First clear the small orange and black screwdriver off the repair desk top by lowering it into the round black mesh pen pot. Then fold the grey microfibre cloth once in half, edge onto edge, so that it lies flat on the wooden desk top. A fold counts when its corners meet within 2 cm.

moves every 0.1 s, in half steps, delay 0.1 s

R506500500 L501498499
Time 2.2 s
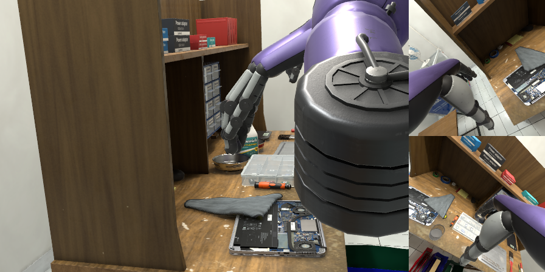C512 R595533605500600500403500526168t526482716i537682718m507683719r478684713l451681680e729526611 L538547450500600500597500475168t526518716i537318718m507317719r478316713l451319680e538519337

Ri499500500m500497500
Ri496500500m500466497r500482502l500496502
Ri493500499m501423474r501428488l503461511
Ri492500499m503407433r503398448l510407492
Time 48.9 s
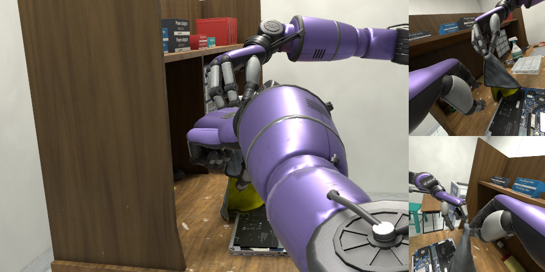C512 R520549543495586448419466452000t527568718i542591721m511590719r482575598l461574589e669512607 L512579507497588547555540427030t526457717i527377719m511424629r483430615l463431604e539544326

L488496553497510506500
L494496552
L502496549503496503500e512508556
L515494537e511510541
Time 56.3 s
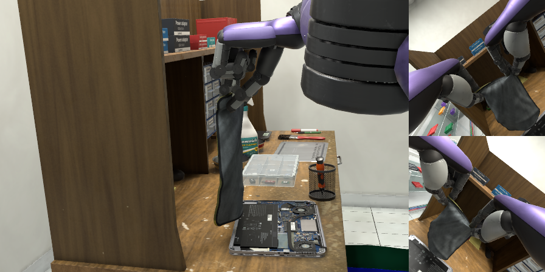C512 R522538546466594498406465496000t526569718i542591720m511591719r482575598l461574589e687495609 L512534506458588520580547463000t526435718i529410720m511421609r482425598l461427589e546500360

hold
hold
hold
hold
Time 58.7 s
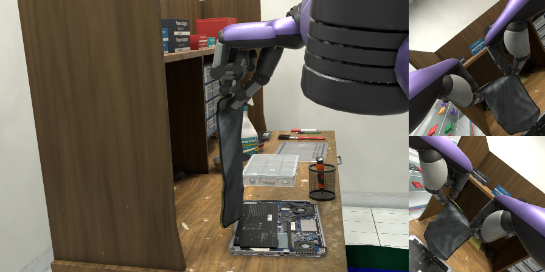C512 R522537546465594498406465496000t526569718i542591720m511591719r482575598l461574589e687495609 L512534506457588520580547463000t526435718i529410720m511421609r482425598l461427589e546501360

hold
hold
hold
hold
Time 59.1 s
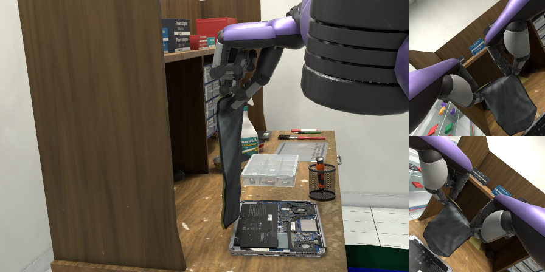C512 R522537546465594498406465496000t526569718i542591720m511591719r482575598l461574589e687495609 L512534506457588520580547463000t526435718i529410720m511421609r482425598l461427589e546501360

hold
hold
hold
hold
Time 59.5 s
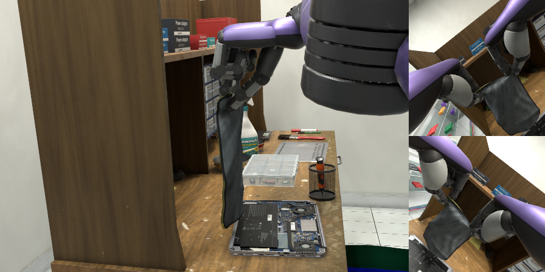C512 R522537546465594498406465496000t526569718i542591720m511591719r482575598l461574589e687495609 L512534506457588520580547463000t526435718i529410720m511421609r482425598l461427589e546501360

hold
hold
hold
hold
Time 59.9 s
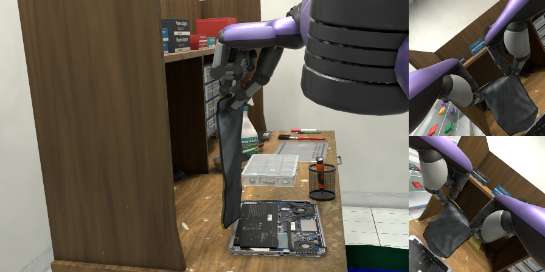C512 R522537546465594498406465496000t526569718i542591720m511591719r482575598l461574589e687495609 L512534506457588520580547463000t526435718i529410720m511421609r482425598l461427589e546501360

hold
R503510500500498503500 L500510500
R492524503499496507500 L489524503
R438540518499494510500 L437540520e497528506
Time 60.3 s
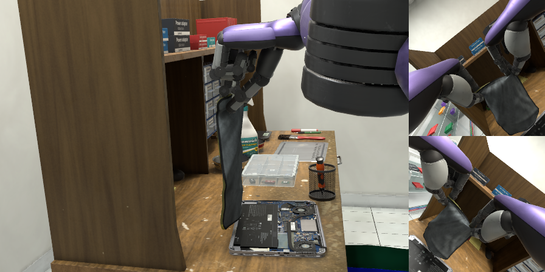C512 R521539546464593498407464495000t526569718i542591720m511591719r482575598l461574589e688495609 L512535506458588520580547463000t526435718i529410720m511421609r482425598l461427589e546501360

R385552533499494510500 L382550533e502510510
R370576533499496510500 L363570532e500528511
R387592530499498513500 L380582523e496560513
R403584529 L401580522e496576513
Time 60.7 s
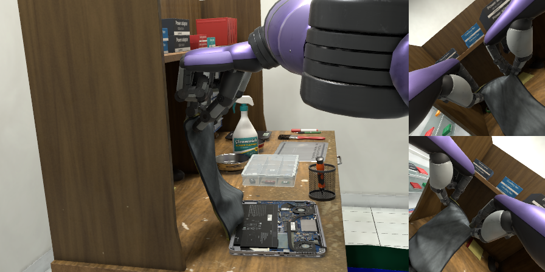C512 R498553551462592495408461491000t526569718i542591721m511591719r482575598l461574589e675497607 L488549512460590516582543462000t526435718i529410720m511421609r482425598l461427589e547502363

R404576530500502511500 L404574524e503570523
R401576527 L400576523e511568535
R401576527 L400574523e516582541
R416576524 L414574520
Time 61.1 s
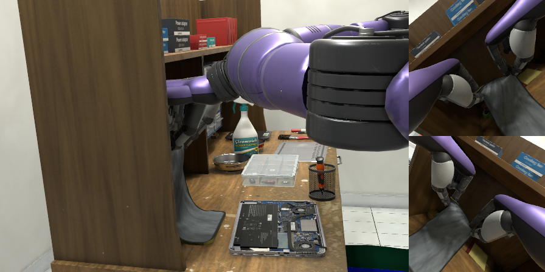C512 R477570557460591494409459490000t526569718i542591721m511591719r482575598l461574589e658501602 L467566518460590517582543462000t526435718i529410720m511421609r482425598l461427589e548513369

R432570521 L431570514
R462542513 L462540505
L490508499
hold
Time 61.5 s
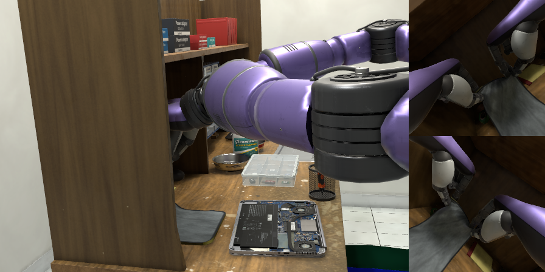C512 R464584560459591494409459491000t526569718i542591721m511591719r482575598l461574589e644506596 L454579521460590518582544462000t526435718i529410720m511421609r482425598l461427589e552524376

hold
hold
L500506500
hold
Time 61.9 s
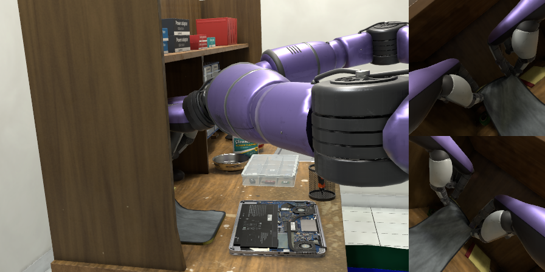C512 R464582561457590495410457491000t526569718i542591721m511591719r482575598l461574589e645508596 L454578521458588520580547463000t526435718i529410720m511421609r482425598l461427589e551525374

hold
hold
R503502497 L501500499
R503502497
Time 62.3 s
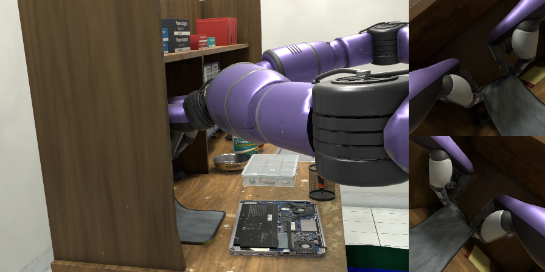C512 R464582561456590495411456491000t526569718i542591721m511591719r482575598l461574589e645508596 L454578521457588520580547463000t526435718i529410720m511421609r482425598l461427589e551525374

hold
hold
R530520490 L532522490
R556542482e514534511 L563550480
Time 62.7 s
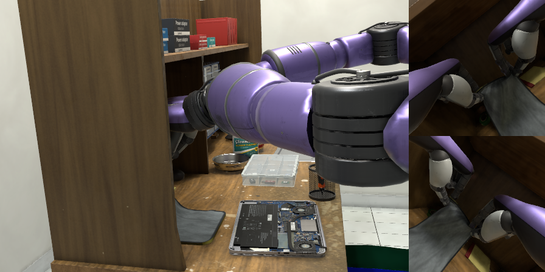C512 R464582560456590495411456491000t526569718i542591721m511591719r482575598l461574589e645508596 L454578521457588520580547464000t526435718i529410720m511421609r482425598l461427589e551525375

R570556479e526550517 L580564477e490546476
R566554480e524550515 L573564479e496540487
R559558479e514542508 L562562482e501538496
R553556479e507536504 L556562482e504538501
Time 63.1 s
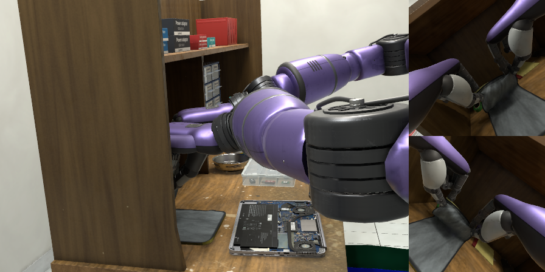C512 R477592557455589497411455492000t526569718i542591721m511591719r482575598l461574589e655518602 L470590516455587522579550465000t526435718i529410720m511421609r482425598l461427589e547531366

R545554482e500530500 L548556485e509548503
R541552484e497528497 L545552488e511568503
R538550484e496530496 L545554488e513566504
R537552488e497532497 L542558488
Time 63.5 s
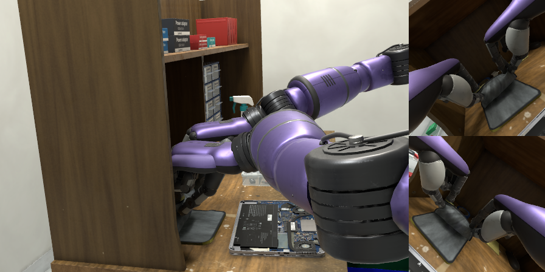C512 R486603554456589496411455492000t526569718i542591721m511591719r482575598l461574589e662526605 L480602514457588521580548464000t526435718i529410720m511421609r482425598l461427589e547541363

R535548489e496534496 L541554489
R537546488e496528496 L539550488
R522528491e489518495 L524530493
Re477506492
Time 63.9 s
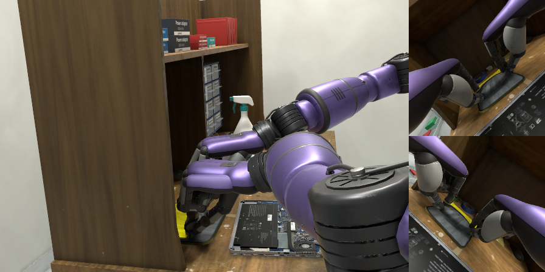C512 R493612553456590496411456492000t526569718i542591721m511591719r482575598l461574589e667533606 L488613512457588521580548464000t526435718i529410720m511421609r482425598l461427589e548549361

L501500499
hold
hold
hold
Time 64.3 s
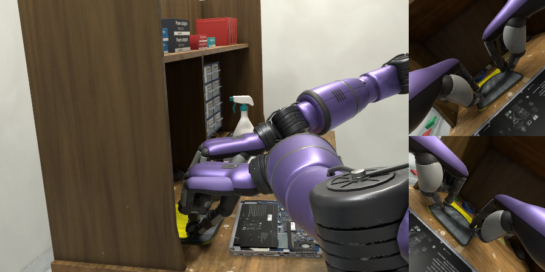C512 R494613552456590495411456491000t526569718i542591721m511591719r482575598l461574589e667533606 L488614511457588520580547464000t526435718i529410720m511421609r482425598l461427589e548550361

R501502499 L501498499
R501502499
hold
L501498499
